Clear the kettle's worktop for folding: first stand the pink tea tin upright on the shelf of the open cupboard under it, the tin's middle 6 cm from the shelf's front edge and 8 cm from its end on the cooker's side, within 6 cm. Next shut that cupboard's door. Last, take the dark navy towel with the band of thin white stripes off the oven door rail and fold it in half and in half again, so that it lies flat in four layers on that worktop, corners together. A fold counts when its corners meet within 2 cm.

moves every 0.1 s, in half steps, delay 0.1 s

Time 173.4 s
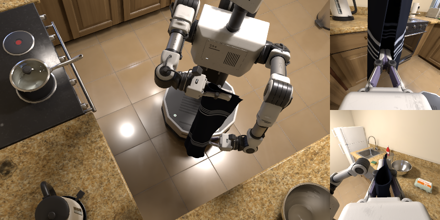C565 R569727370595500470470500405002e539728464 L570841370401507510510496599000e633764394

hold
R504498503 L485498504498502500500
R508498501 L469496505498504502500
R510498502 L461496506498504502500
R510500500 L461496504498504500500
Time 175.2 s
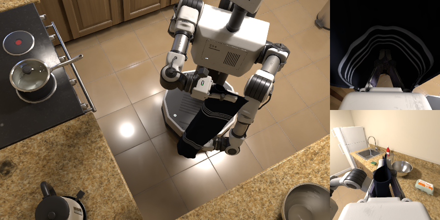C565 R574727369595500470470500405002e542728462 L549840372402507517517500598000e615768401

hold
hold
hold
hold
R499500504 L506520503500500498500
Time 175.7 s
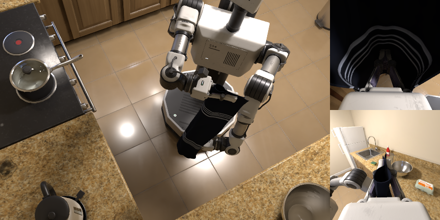C565 R574727369595500470470500405002e542728462 L549840371402507517517500598000e615768401

R495500505 L512542504502502498500
R493498505 L515554506503504496500
R493498503 L515554506503504496500
R495498505 L515552506503502496500
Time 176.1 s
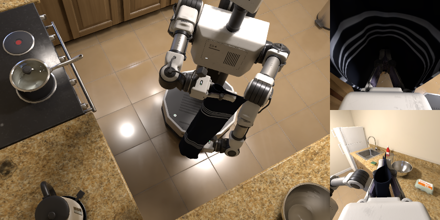C565 R573727369595500469469500405002e541728463 L551847372402508519519499598000e616773398

R495498507 L515552508503502496500
R495498507 L515552506503504496500
R493498505 L515552506505504497500
R493500505 L516556504
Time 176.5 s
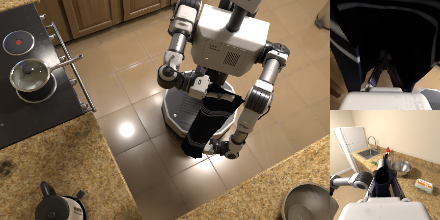C565 R572727370595500469469500405002e540728463 L554857373403510520520497598000e618781393

R493500505 L514556504504500499500
R493498505 L516558504504500499500
R495496505 L518556503504500499511
R497498504 L524556502504498499500
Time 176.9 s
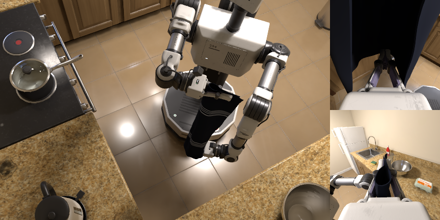C565 R570727370595500469469500405002e539728464 L556869373403510522522493597000e620791389

L534554501507498497540
L555546498507496497540
L576536495509494497540
L588530493509494497540
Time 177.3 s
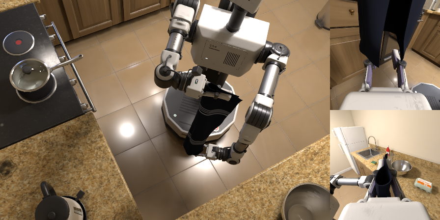C565 R569727370595500470470500405002e539728464 L564882373403510522520488597048e625801385

L584526495508496499532
L553516496504498499500
L518504499
hold
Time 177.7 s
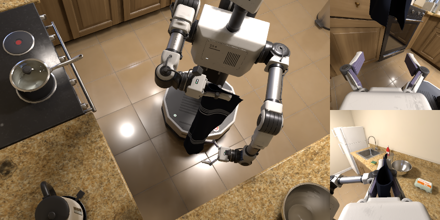C565 R569727370595500469469500405002e539728464 L580887371402510519517483597096e638805380

L497496504
hold
hold
hold
